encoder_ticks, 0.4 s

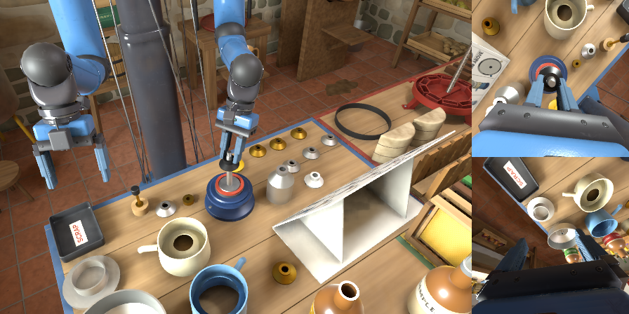R joints 20 -3 129 0 -106 1, 433 -344 280, 32 -12 -94, 36 93 1, 94. L joints -24 1 105 12 -90 145, 446 4 180, 17 -30 -94, -87 -50 0, 29. Torso joints 793. Base. Camera 987 -316 776, -61 38 -69, 52 85 1
2275,2018,3510,2047,844,2061,94,1777,2062,3247,2182,1019,3703,29,793,0,0,2048

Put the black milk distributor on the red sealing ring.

2276,2018,3510,2047,844,2061,94,1777,2052,3127,2184,1148,3677,0,793,0,0,2048
